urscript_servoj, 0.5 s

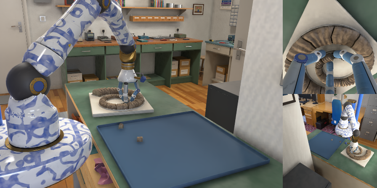R joints -25 41 18 90 -14 50 -130, 480 335 36, 0 0 -100, -100 3 0, 24, tips 0 -20 147, 15 10 147, -19 11 147. Torso joints 530. Base. Camera 78 -716 441, 39 86 -32, 91 -41 2
servoj([-0.4390, 0.7226, 0.3098, 1.5687, -0.2516, 0.8741, -2.2735])
rq_move(212)
set_thumb([0.000, -0.020, 0.147])
set_index([0.015, 0.010, 0.147])
set_middle([-0.019, 0.011, 0.147])
set_torso([0.530])
set_base([0.000, 0.000, 0.0000])

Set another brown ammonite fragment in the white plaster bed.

servoj([-0.4299, 0.7401, 0.3349, 1.5458, -0.2788, 0.8906, -2.3611])
rq_move(209)
set_thumb([0.000, -0.022, 0.147])
set_index([0.018, 0.010, 0.147])
set_middle([-0.018, 0.010, 0.147])
